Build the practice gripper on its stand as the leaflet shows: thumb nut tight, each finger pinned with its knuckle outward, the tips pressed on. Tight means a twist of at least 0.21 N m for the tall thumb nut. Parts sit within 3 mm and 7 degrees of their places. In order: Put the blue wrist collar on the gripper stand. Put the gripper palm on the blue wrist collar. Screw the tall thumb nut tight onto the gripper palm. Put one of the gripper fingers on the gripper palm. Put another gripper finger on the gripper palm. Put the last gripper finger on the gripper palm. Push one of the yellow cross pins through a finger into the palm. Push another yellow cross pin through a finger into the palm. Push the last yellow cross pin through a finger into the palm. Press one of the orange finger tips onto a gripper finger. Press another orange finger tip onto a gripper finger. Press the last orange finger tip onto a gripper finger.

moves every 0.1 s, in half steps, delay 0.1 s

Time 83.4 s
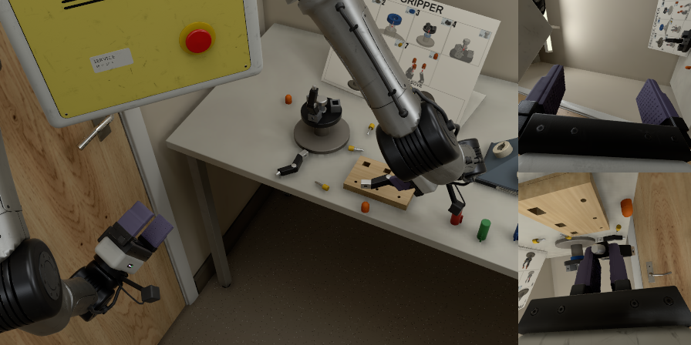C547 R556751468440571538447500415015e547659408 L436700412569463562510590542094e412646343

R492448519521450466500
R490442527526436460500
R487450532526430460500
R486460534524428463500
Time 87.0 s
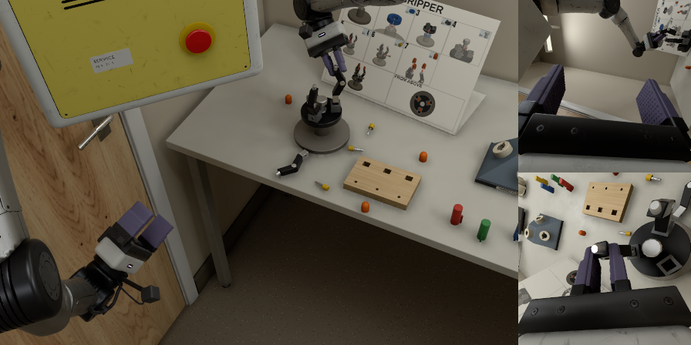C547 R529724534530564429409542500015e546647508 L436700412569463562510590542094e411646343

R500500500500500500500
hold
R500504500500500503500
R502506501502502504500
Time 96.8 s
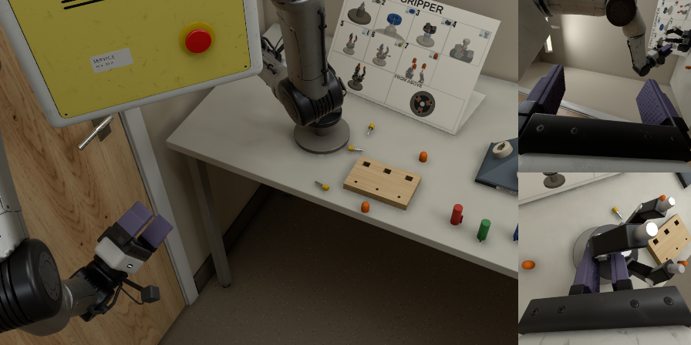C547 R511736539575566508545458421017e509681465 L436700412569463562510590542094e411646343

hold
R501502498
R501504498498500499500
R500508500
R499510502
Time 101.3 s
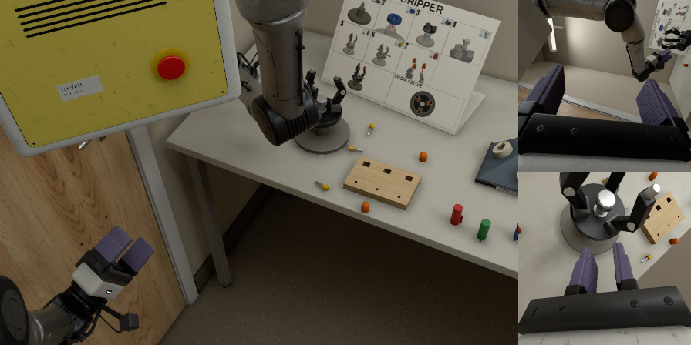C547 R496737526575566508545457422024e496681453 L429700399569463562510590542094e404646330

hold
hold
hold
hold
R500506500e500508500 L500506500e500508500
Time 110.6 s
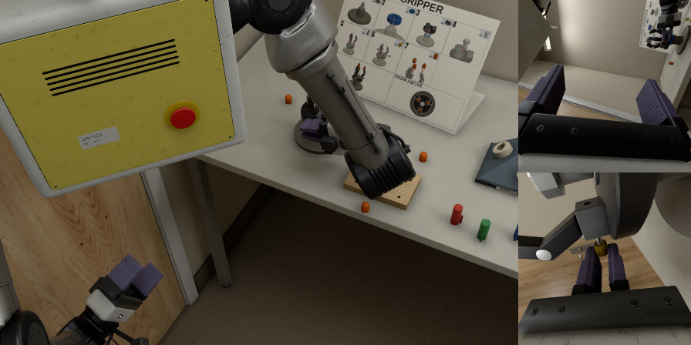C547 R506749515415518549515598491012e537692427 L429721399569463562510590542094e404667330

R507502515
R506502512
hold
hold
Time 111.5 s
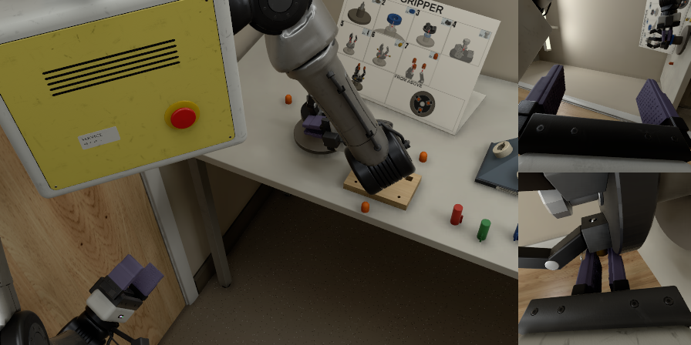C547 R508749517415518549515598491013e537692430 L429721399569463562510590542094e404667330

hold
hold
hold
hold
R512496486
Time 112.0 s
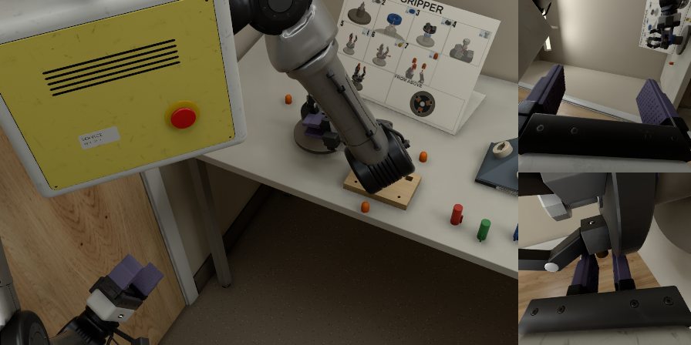C547 R508749517415518549515598491020e537692430 L429721399569463562510590542094e404667330

R527492472500500500513
R543490460500500497500
R556488459496500492500e543470464
R576488473486500475500
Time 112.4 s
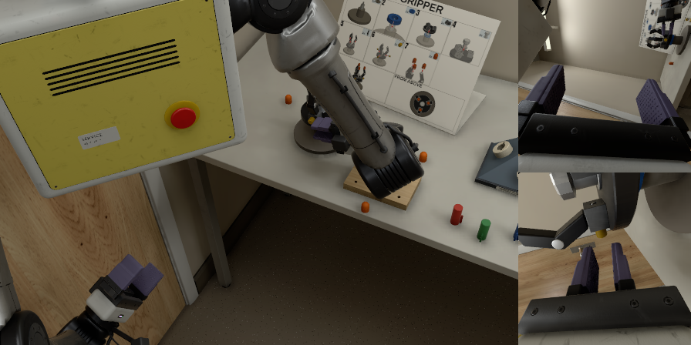C547 R516747510415521549518598489020e543688423 L429721399569463562510590542094e404667330

R593490492478498458500
R599496516472498446500
R592506536469498439500
R583514549466496437500
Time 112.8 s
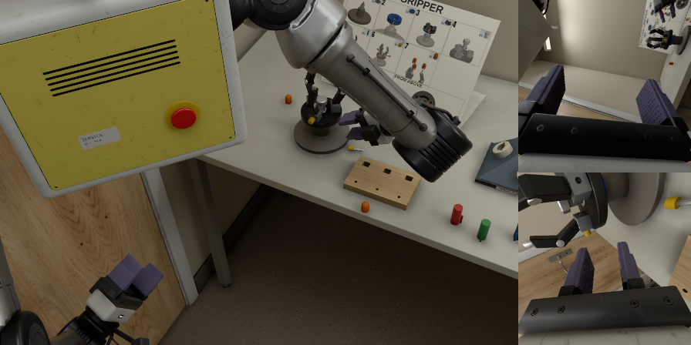C547 R534746511427554542547584474033e557677423 L429721399569463562510590542094e404667330

R575520557466496437500
R565526563467496435500
R558532568466496437500
R545540571468498441500
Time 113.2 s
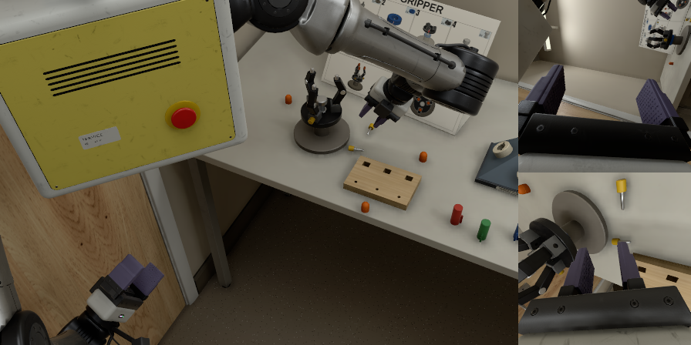C547 R549751523461589522580545460033e571662445 L429721399569463563510590542094e404667330

R529546570472498446500
R507548559477498457500
R493544549482498470500
R489528529490500483500
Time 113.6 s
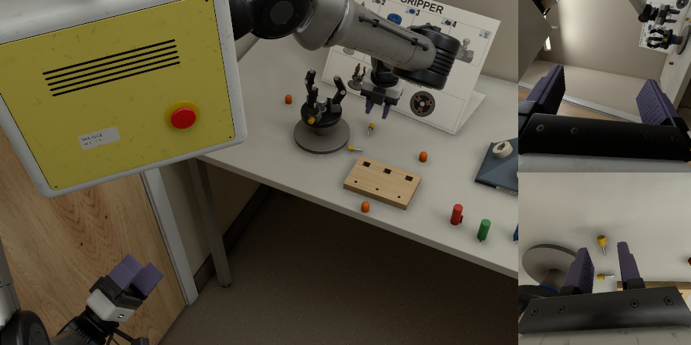C547 R555762539497600502590504457033e558668471 L429721399569463563510590542094e404667330

hold
R498504496498500499500
hold
hold
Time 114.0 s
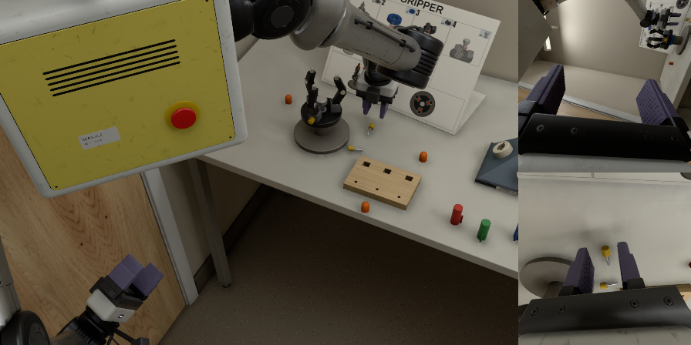C547 R554763540500600500590500456033e555670473 L429721399569463562510590542094e404667330

R497516500500502500500
R500534497500504500500
R497538498
R498532499500502500489
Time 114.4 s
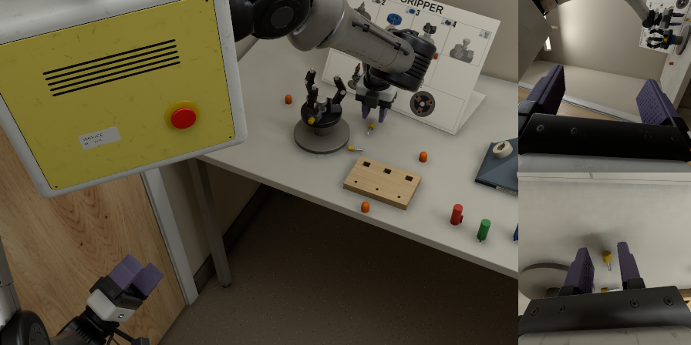C547 R553769539500600500589500455033e551673474 L429721399569463562510590542094e404667330

R502526501
R501524498
R498516499
hold
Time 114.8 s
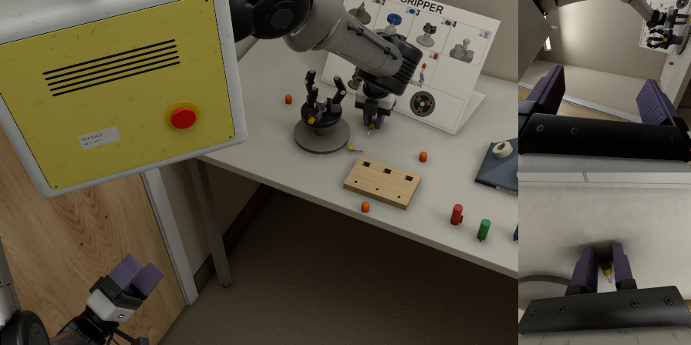C547 R553774539500600500589500454022e546676477 L429721399569463562510590542094e404667330

hold
R503500500500500500477
hold
hold
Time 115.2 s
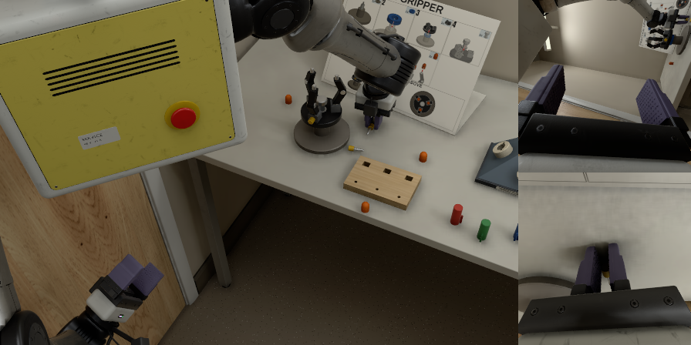C547 R554774539500600500589500454013e546676477 L429721399569463562510590542094e404667330

R500500500
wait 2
R500476500
R499456502503502502500
R498456503524510522500
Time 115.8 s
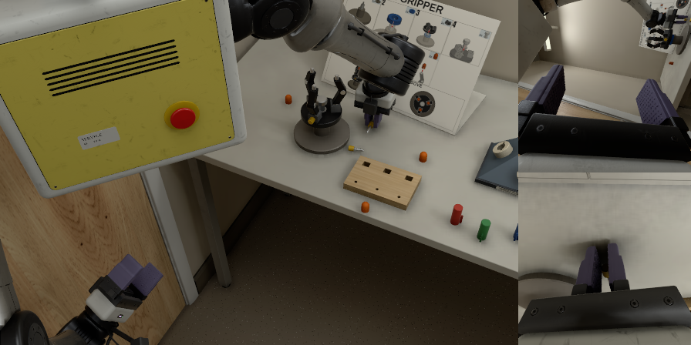C547 R554769539500600501589501454012e551673474 L429721399569463562510590542094e404667330

R489468505546522539500
R489472502557530548500
R489472505560532550500
R491470506560536550500
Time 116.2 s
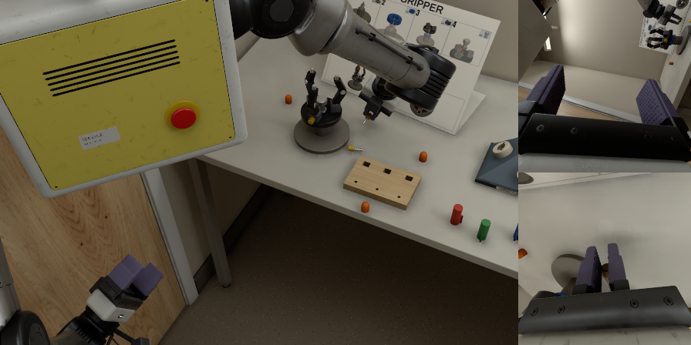C547 R551762541472588539571546447012e559674457 L429721399569463562510590542094e404667330

R493470503557540550500
R495470497556542549500
R496470492554544548500
R498468486551548546500
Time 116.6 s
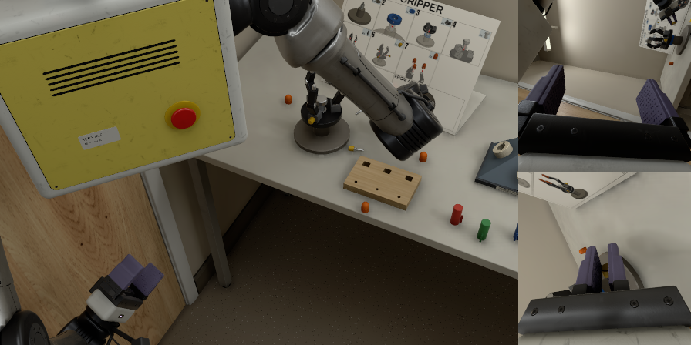C547 R550756541464556574537582456012e550684442 L429721399569463562510590542094e404667330

R497468480549552542500
R495474472540558526500
R490482466529558511500
R478490475515540503500
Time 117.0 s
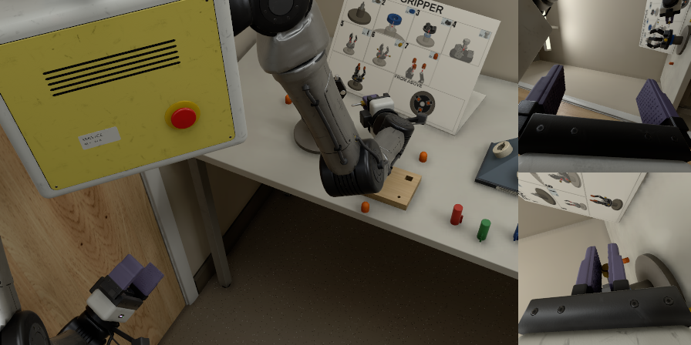C547 R549750536488522597503598478012e525697430 L429721399569463562510590542094e404667330

R473498490
R482498502
hold
hold
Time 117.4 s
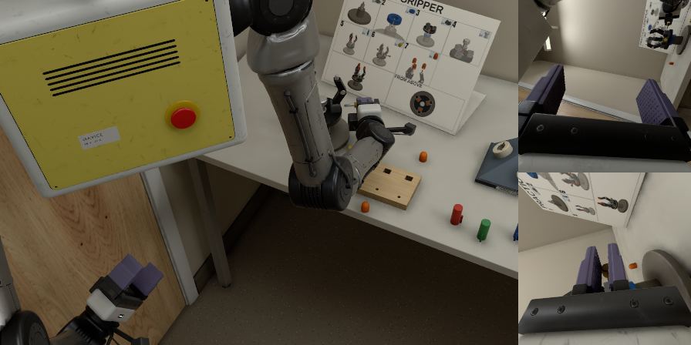C547 R545749534500518598500598482012e511701426 L429721399569463562510590542094e404667330

hold
R496500499
R490500500501500498500
R487500501
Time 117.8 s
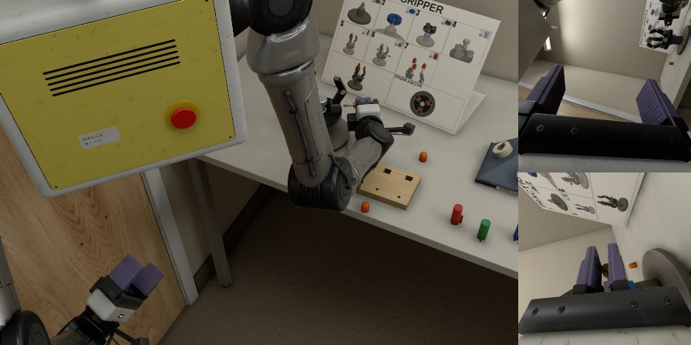C547 R544749534500518598500598482012e510701425 L429721399569463562510590542094e404667330

R487500501500500500500
R488500499
R488500499
R490502500
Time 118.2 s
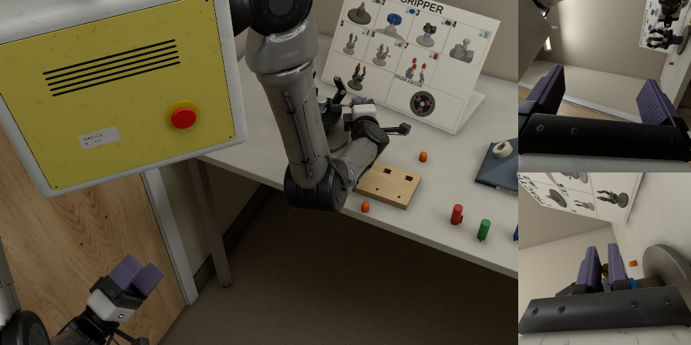C547 R542749534500518598500598482012e509701425 L429721399569463562510590542094e404667330

hold
hold
R493500500
R487500498
R484500498
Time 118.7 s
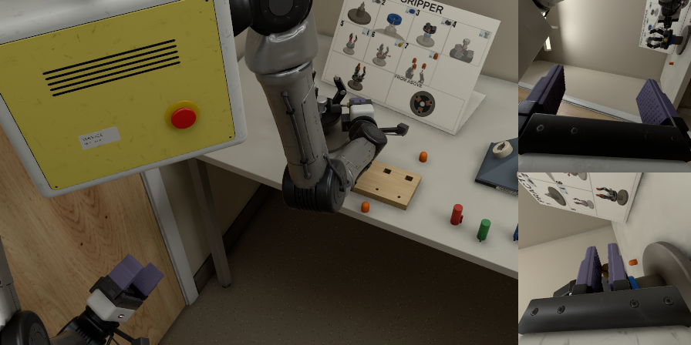C547 R540749534500518598500598482012e507701424 L429721399569463562510590542094e404667330

R486502500
R486502500
R484502501
hold
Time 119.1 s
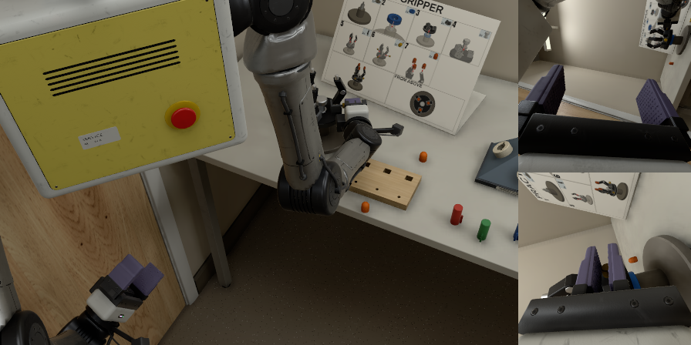C547 R537749534500518598500598482012e505701424 L429721399569463562510590542094e404667330

R496502499e504500498
Re507498497
hold
hold
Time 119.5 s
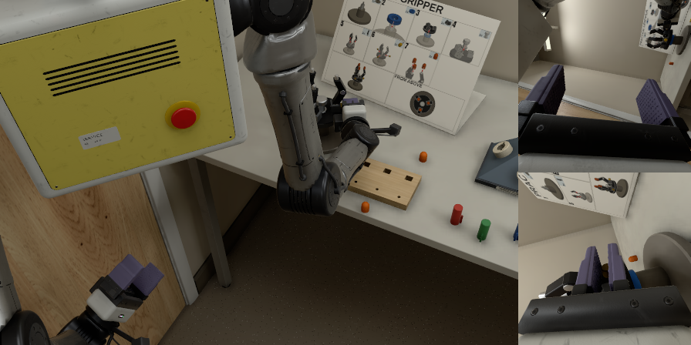C547 R536749534500518598500598482012e506701424 L429721399569463562510590542094e404667330

R497502500500500500510
R497502500500500500508
hold
hold
hold
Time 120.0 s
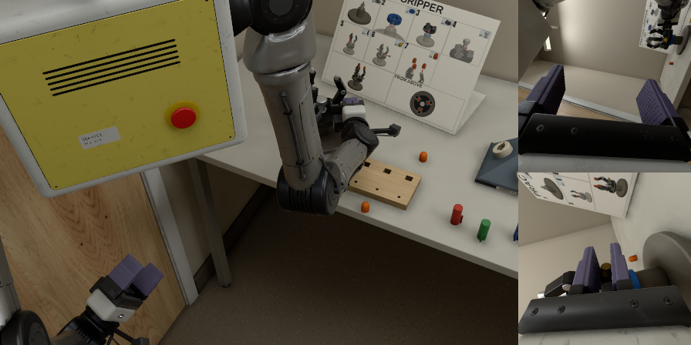C547 R536749534500518598500598482021e505701424 L429721399569463562510590542094e404667330

R500498500
hold
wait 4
R504498483
R510494465500498500513
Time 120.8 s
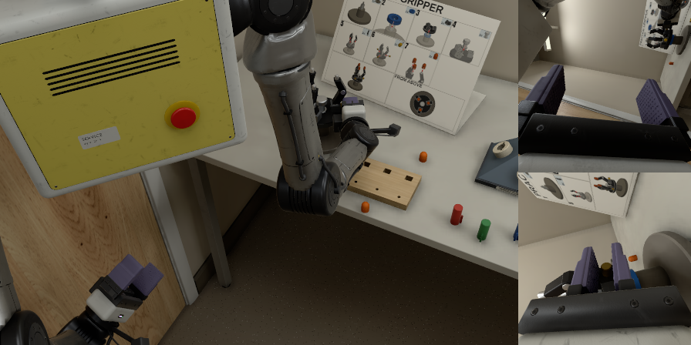C547 R536749534500517598500598483020e505701423 L429721399569463562510590542094e404667330

R515494452498496503500
R516496450496494512500
R510504465486482534500
R501516481474470555500
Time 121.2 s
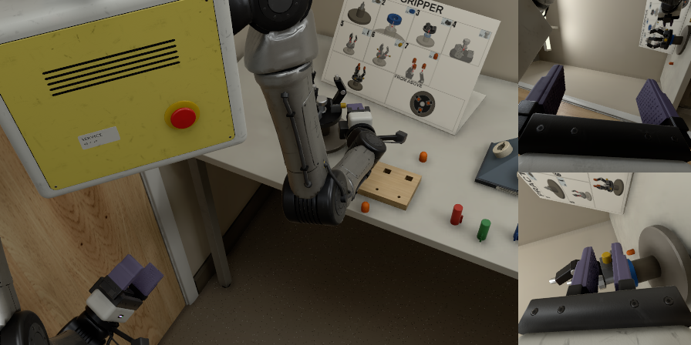C547 R539748524494520598494598480028e514698414 L429721399569463562510590542094e404667330

R501520488461466563500e658448509
R496522488452466561500e653440532
R495524487444470556500e638436554
R495524487438474549500e619434571
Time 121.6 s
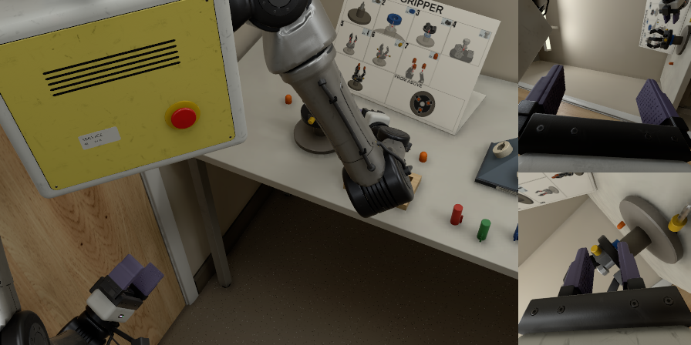C547 R538753521459537583462576447033e545686419 L429721399569463562510590542094e404667330

R496524488431476542500
R498524486425478533500
R500526486422480521500
R503526485424484510500
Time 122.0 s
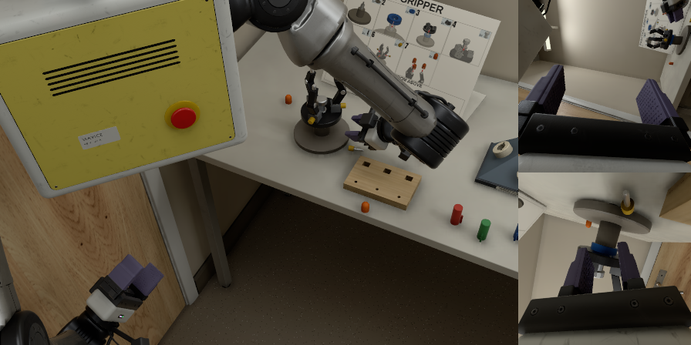C547 R537758518434557549458527413033e562673439 L429721399569463562510590542094e404667330

R504516491450490501500
hold
hold
hold
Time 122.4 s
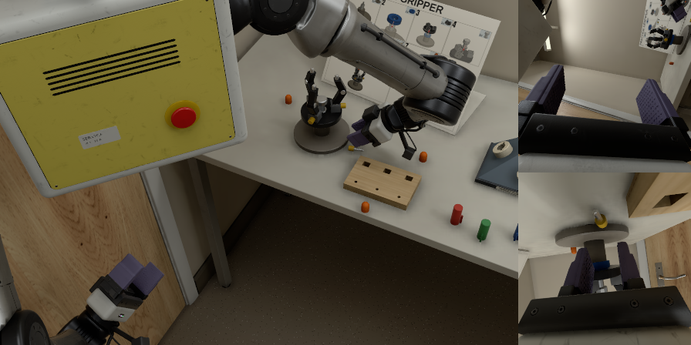C547 R537761516431567527463499407033e564670448 L429721399569463562510590542094e404667330

hold
hold
R500498503
hold
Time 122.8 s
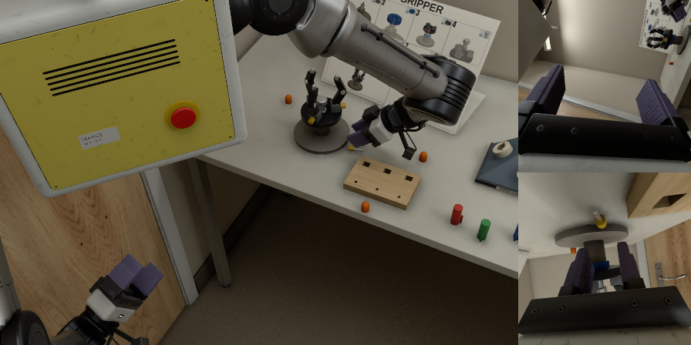C547 R537761516431567527463500407033e564670448 L429721399569463562510590542094e404667330

hold
hold
R492516501500496500500
R483532503500494500500
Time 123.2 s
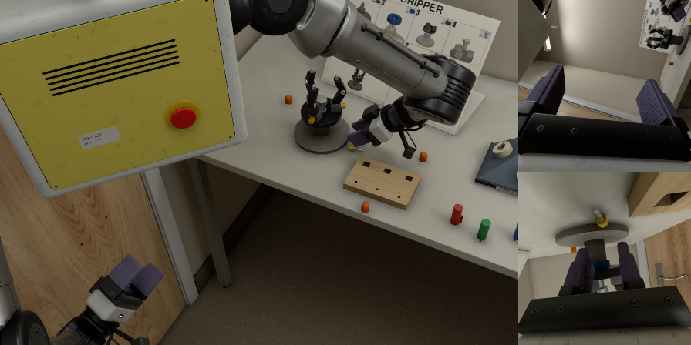C547 R537761516431567527464500407033e563671449 L429721399569463562510590542094e404667330

R480534503
R486528502500498500489
R493524503
R492522504
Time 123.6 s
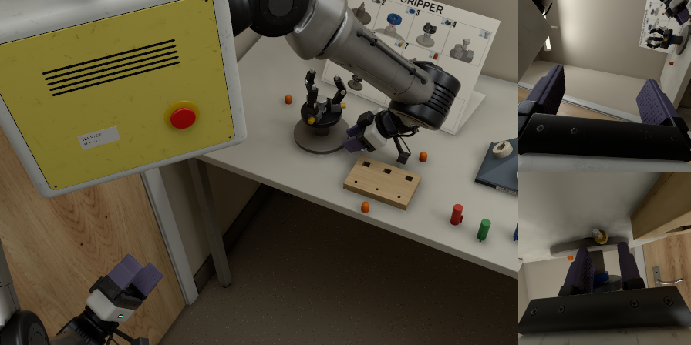C547 R534768517430567525466500406033e557676452 L429721399569463563510590542094e404667330

R493514503
hold
R500500500
R500498500500500500477
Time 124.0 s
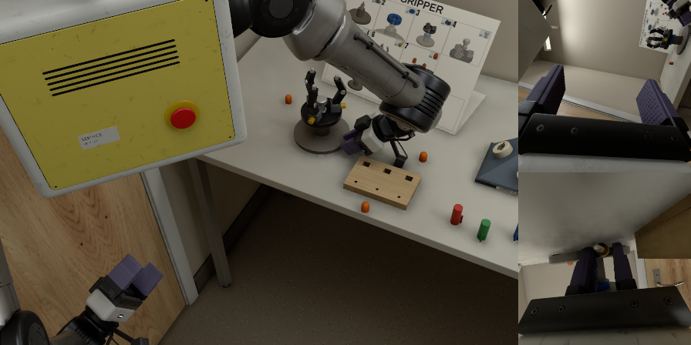C547 R533770518430567525466500406022e555678453 L429721399569463562510590542094e404667330

hold
hold
hold
hold
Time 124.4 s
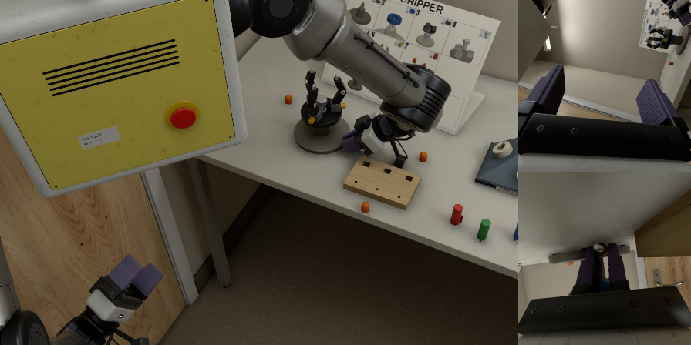C547 R533770518430567525466500406012e556678453 L429721399569463562510590542094e404667330

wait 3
R501502498
hold
hold
R500478500
R497458493500496500500
R486458471500480497500
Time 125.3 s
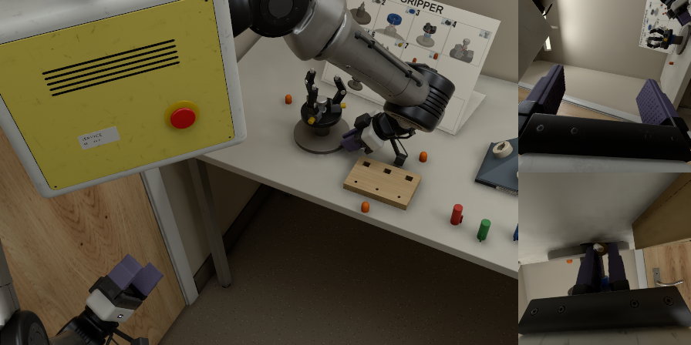C547 R533766517430567524467500405012e560674451 L429721399569463562510590542094e404667330

R472472449498464499500
R467494443499458502500e515484503
R472512449500462503500e499500509
R484522471500478503500
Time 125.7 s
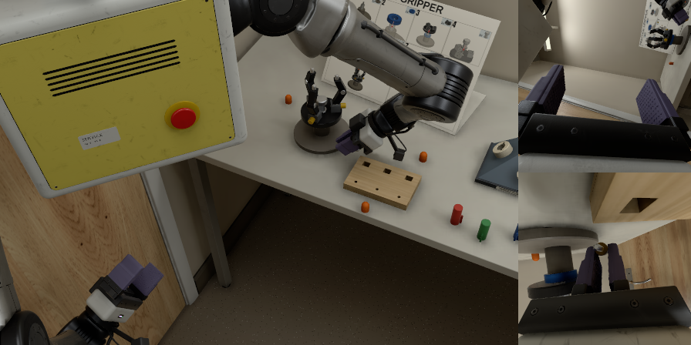C547 R528763507426567507491500400012e564670450 L429721399569463562510590542094e404667330

R494526491
R498528499
R500526500
R500518500
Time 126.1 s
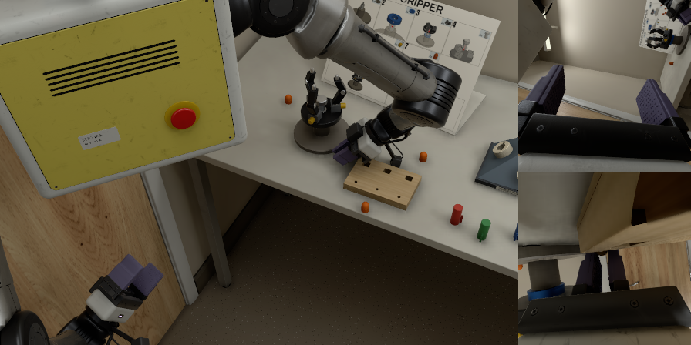C547 R526769505425566502497500400012e559675452 L429721399569463562510590542094e404667330

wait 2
R500500500500500500513
hold
R500500500
hold
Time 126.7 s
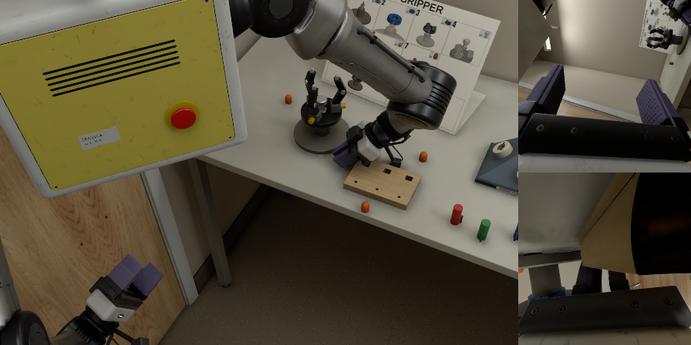C547 R526770505425567502497500400012e558676452 L429721399569463562510590542094e404667330

hold
hold
hold
hold
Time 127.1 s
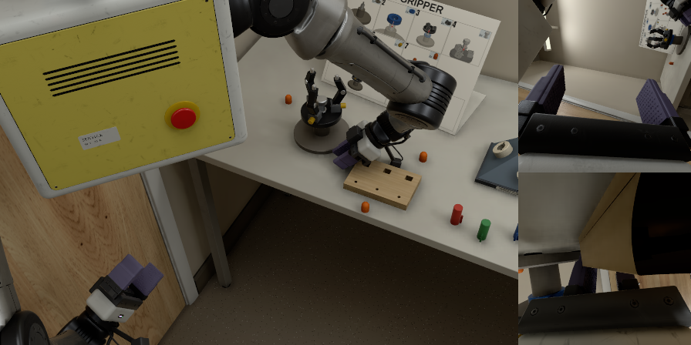C547 R526770505425567502497500400025e558676452 L429721399569463562510590542094e404667330

hold
R500476500
R500454500504496498508
R503462500525476488500
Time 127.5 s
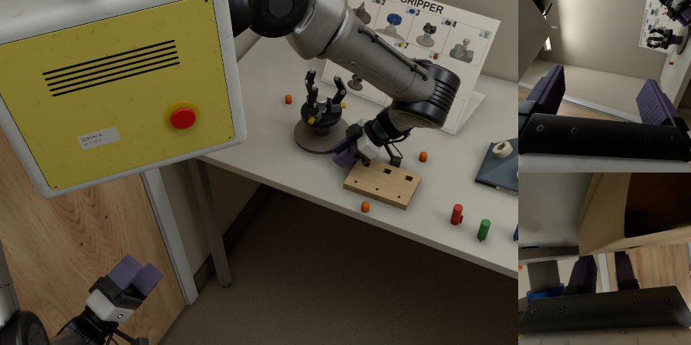C547 R526765505426567502498501400025e562672450 L429721399569463562510590542094e404667330

R500484500545454481500
R494496501554442479500
R497498500555438478500
R500500500553434476500
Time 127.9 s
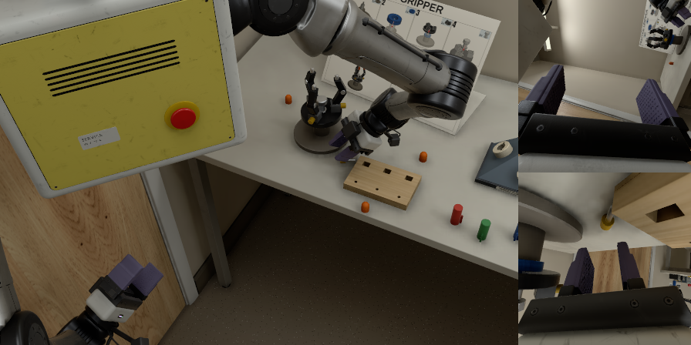C547 R526763505437577502539534414033e566667449 L429721399569463562510590542094e404667330

R500500500548432477500
R499500502545432478500e511480515
R499500502543430477500
R500500500541428477500
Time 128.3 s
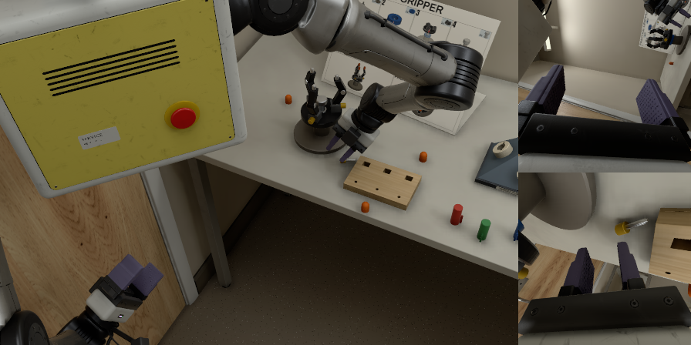C547 R526763505448586501576546454033e568665451 L429721399569463562510590542094e404667330

R498500499538426478500
R500500500533424477500
R500500500531424478500
R500500500526422477500
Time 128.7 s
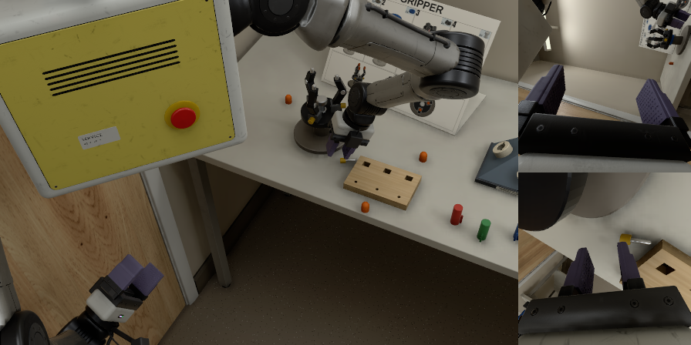C547 R525763505465594501591533523033e570661455 L429721399569463562510590542094e404667330

R500500500523422477500
R499500502521420478500
R498500499518420478500
R498500499513418478500
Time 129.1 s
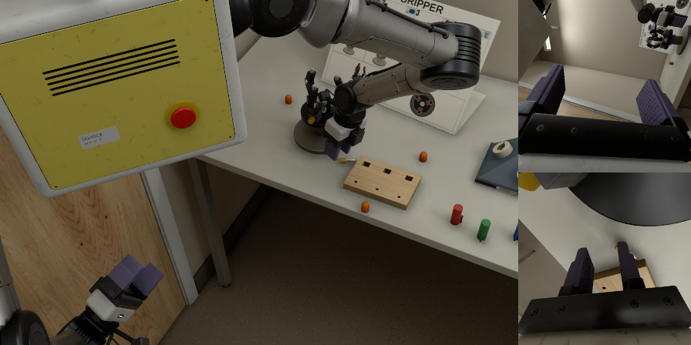C547 R525763505482598500565512575033e569659459 L429721399569463562510590542094e404667330

R498500499511418478500
R497500500508418479500
R497500500502424480500
R497500500500452486500
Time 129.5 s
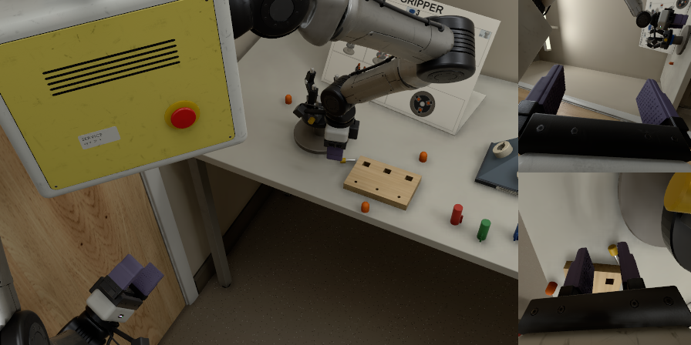C547 R525763505498600500511501599033e568660464 L429721399569463562510590542094e404667330

hold
R500500500500498500500
hold
hold
